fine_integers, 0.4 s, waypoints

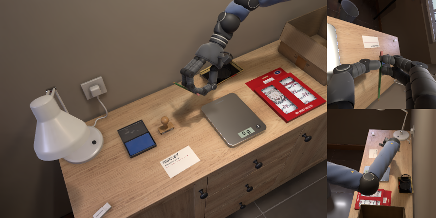R 864 -266 186, 27 74 -61, 63 34 69, 1, tips 0 -14 158, 15 10 159, -15 10 159. Camera 701 353 872, 27 -58 -77, -94 -31 -9
86365,-26585,18634,-11412,-25183,-13524,62,0,-1351,15797,1517,962,15945,-1517,958,15945

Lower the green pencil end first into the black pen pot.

84602,-34523,21429,-16162,-20498,-16047,0,0,-1181,15691,1517,879,15914,-1517,799,15859
